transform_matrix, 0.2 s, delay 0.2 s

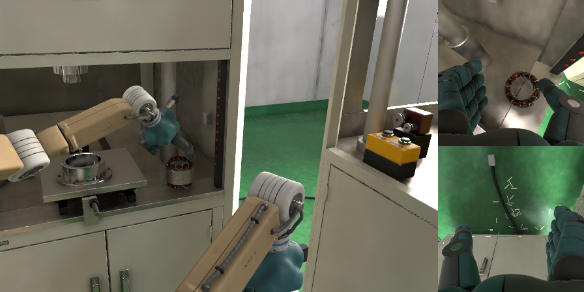R 628 35 51, 0 0 -100, 0 100 0, 156, tips 0 -96 181, 43 93 184, 14 93 184, -14 93 184, -43 93 184. L 687 734 133, 52 44 -73, 51 -85 -15, 108, tips 0 69 180, 43 -65 184, 14 -65 184, -14 -65 184, -43 -65 184. Camera 289 -452 636, 40 84 -37, 91 -42 4
right matrix: -1.000 0.003 -0.002 0.628 0.003 1.000 -0.002 0.035 0.002 -0.002 -1.000 0.051; gripper: 0.156; thumb: 0.000 -0.096 0.181; index: 0.043 0.093 0.184; middle: 0.014 0.093 0.184; ring: -0.014 0.093 0.184; little: -0.043 0.093 0.184
left matrix: 0.686 0.509 0.520 0.687 0.298 -0.849 0.437 0.734 0.664 -0.145 -0.733 0.133; gripper: 0.108; thumb: 0.000 0.069 0.180; index: 0.043 -0.065 0.184; middle: 0.014 -0.065 0.184; ring: -0.014 -0.065 0.184; little: -0.043 -0.065 0.184

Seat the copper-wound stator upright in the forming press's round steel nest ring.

right matrix: -1.000 0.002 -0.003 0.628 0.002 1.000 -0.002 0.035 0.003 -0.002 -1.000 0.051
left matrix: 0.698 0.506 0.506 0.699 0.304 -0.850 0.429 0.719 0.648 -0.146 -0.748 0.105; thumb: 0.000 0.068 0.180; index: 0.043 -0.065 0.183; middle: 0.014 -0.065 0.183; ring: -0.014 -0.065 0.183; little: -0.043 -0.065 0.183
